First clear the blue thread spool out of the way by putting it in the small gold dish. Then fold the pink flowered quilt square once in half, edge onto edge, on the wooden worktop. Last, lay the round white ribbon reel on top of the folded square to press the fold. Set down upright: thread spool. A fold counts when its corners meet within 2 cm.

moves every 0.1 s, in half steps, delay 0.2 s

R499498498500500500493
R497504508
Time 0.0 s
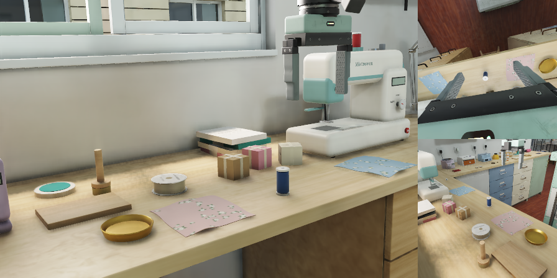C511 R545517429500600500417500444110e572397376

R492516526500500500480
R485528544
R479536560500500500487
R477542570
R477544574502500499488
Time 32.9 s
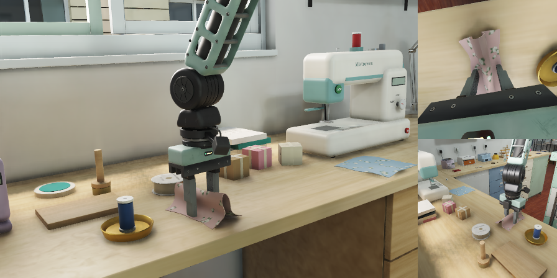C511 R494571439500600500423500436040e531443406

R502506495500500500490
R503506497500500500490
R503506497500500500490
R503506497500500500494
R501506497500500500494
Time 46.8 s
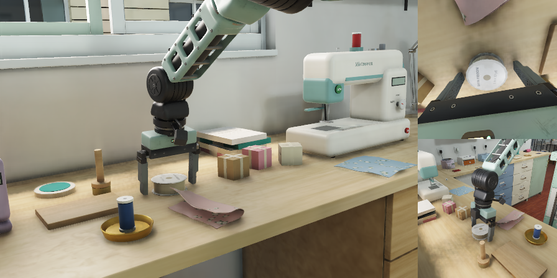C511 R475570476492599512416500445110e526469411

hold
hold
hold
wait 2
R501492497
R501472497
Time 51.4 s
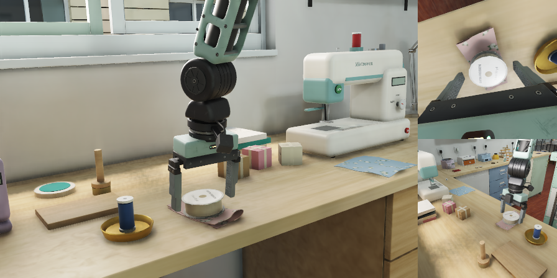C511 R495564439492599512416500445109e531433400

R502422495490500493500
R501436497492500493500
R501456497494500496500e519484498
R501476497
R502492499499500498500
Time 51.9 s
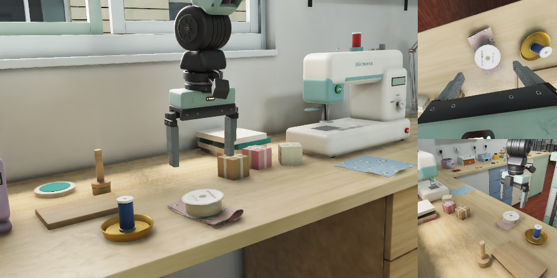C511 R495544438496600506416500445109e538422395

hold
R500500496
hold
hold
hold
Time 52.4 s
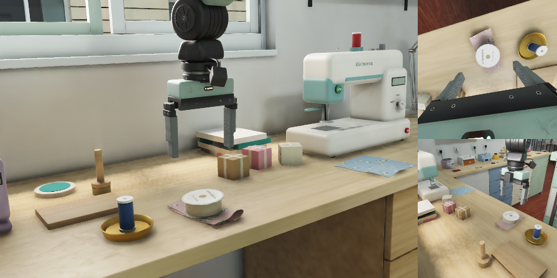C511 R495541438497600505416500445109e539421395

hold
hold
hold
hold
hold
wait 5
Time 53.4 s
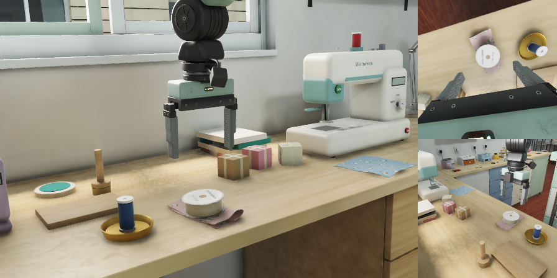C511 R495542438497600505416500445109e539421395

done
